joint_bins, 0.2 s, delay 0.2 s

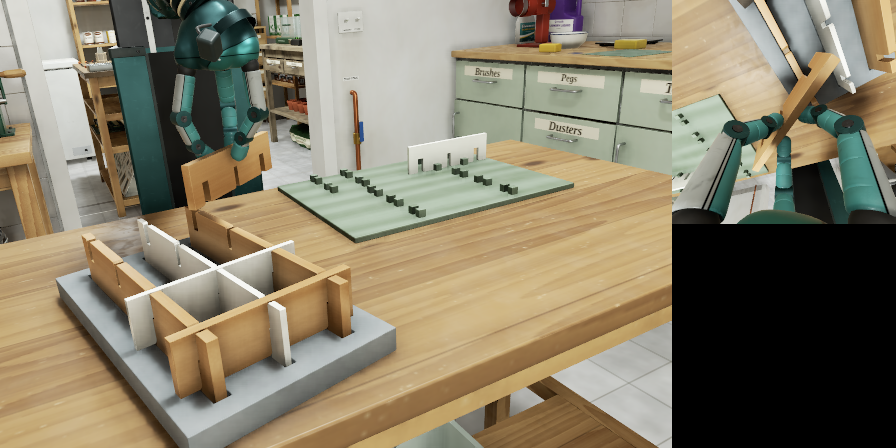R joints 6 -17 123 33 -83 125, 316 35 146, 0 -1 -100, -62 -78 1, 25, tips 0 -10 153, 23 13 153, -23 13 153. Torso joints 842. Base. Camera 976 -11 289, -90 23 -36, 27 96 -6

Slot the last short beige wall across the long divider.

146 131 125 123 133 135 18 128 128 128 128 128 128 128 128 128 128 128 128 128
